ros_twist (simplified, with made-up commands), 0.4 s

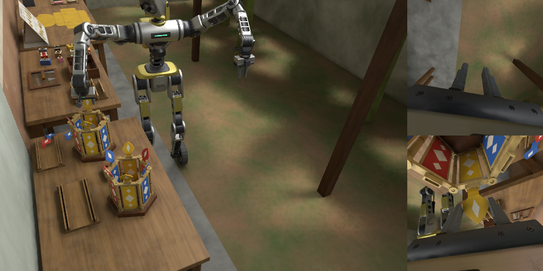R 388 -478 265, -48 6 -88, -13 -99 0, 53. L 452 393 340, 1 0 -100, -7 100 0, 30. Base. Camera 1920 -434 1233, -72 30 -63, 34 94 5

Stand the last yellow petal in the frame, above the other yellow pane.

right_twist: {linear: {x: 0.000, y: 0.000, z: -0.013}, angular: {x: 0.00, y: 0.00, z: 0.00}}
right_gripper: {position: 0.048}
left_twist: {linear: {x: 0.000, y: 0.000, z: 0.000}, angular: {x: 0.00, y: 0.00, z: 0.00}}
left_gripper: {position: 0.030}
cmd_vel: {linear: {x: 0.000, y: 0.000}, angular: {z: 0.000}}
